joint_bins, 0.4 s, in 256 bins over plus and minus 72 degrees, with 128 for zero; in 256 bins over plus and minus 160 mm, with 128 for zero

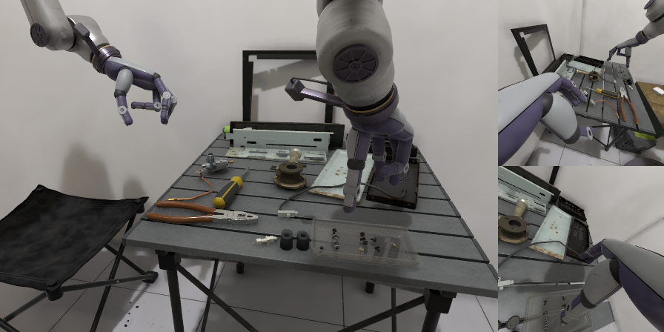R joints 13 72 80 38 -16 -60, 612 -299 73, 0 -5 -100, 100 -1 0, 106, tips 17 -13 136, 28 115 137, 6 115 138, -11 31 88. L joints 24 67 106 -93 -33 52, 500 154 125, -30 -54 -78, -88 48 0, 56, tips 16 -16 137, 26 -88 138, 6 -88 138, -11 -31 88. Camera 145 -488 320, 66 63 -40, 69 -72 -1

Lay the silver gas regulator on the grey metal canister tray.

100 139 108 110 168 118 255 128 128 128 128 128 128 128 128 128 128 128 128 128 128 128 128 128 128 136 128 128 128 128 128 128 128 128 128 128 128 128
